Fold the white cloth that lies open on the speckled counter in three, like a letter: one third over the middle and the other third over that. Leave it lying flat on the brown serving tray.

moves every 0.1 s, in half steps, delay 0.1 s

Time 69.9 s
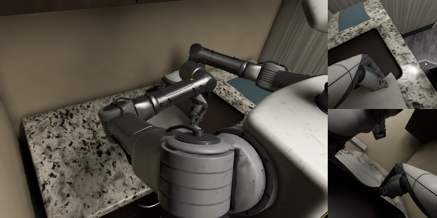C540 R522678472462588473431453445000t517544636i518558636m507547571r489544563e621622448 L553678434479588456432455443000t517459636i519443636m507453571r489456563e486625377

Rt503525490m500501498r500501498 Lt503475490m500499497
Rt503525490m500501498 Lt503475490r500498499
Rt503525490m500501499r500502499 Lt503475490
Rt503525490 Lt503475490
Rt503525490 Lt503475490
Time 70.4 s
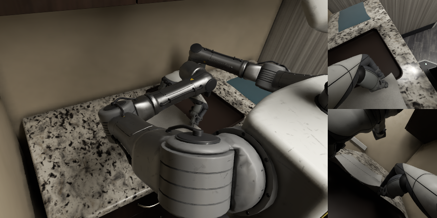C540 R522678472462588473431453445000t517544636i517558636m507548568r489546560e621622448 L553678434479588456432455443000t517459636i519443636m507452568r489453560e486625377

Rt503525490 Lt503475490
Rt503525490 Lt503475490
Rt503525490 Lt503475490
Rt503525490 Lt503475490
Rt503525490 Lt503475490
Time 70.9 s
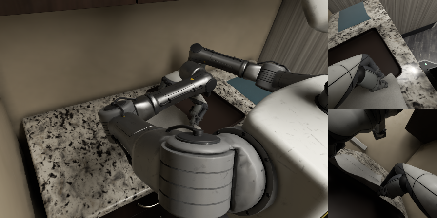C540 R522678472462588473431453444000t517545636i517558636m507548568r489547560e621622448 L553678434479588456432455443000t517458635i519443636m507452568r489453560e486625377

Rt503525490 Lt503475490
Rt503525490 Lt503475490
Rt503525490 Lt503475490
Rt503525490 Lt503475490
Rt503525490 Lt503475490
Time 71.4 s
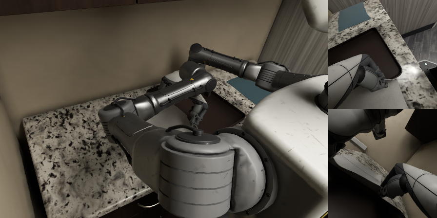C540 R522678472462588473431453445000t517545636i517559636m507548568r489547560e621622448 L553678434479588456432455443000t517459635i519443636m507452568r489453560e486625377

Rt503525490 Lt503475490
Rt503525490 Lt503475490
Rt503525490 Lt503475490
Rt503525490 Lt503475490
Rt503525490 Lt503475490
